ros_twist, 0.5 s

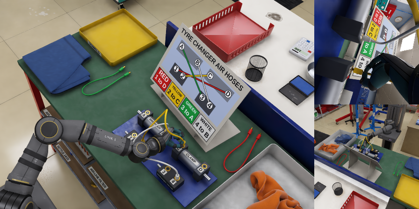R 690 -112 102, 66 -59 -47, 73 66 19, 0, tips 15 31 91, 16 46 92, 6 38 53. Base. Camera 95 -594 1315, 41 45 -80, 77 -63 4

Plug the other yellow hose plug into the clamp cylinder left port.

twist: {linear: {x: -0.001, y: 0.000, z: -0.009}, angular: {x: 0.00, y: -0.01, z: 0.00}}
gripper: {position: 0.000}
thumb: {thumb_x: 0.000, thumb_y: 0.000, thumb_z: 0.000}
index: {index_x: 0.000, index_y: 0.000, index_z: 0.000}
middle: {middle_x: 0.000, middle_y: 0.000, middle_z: 0.000}
cmd_vel: {linear: {x: 0.000, y: 0.000}, angular: {z: 0.000}}
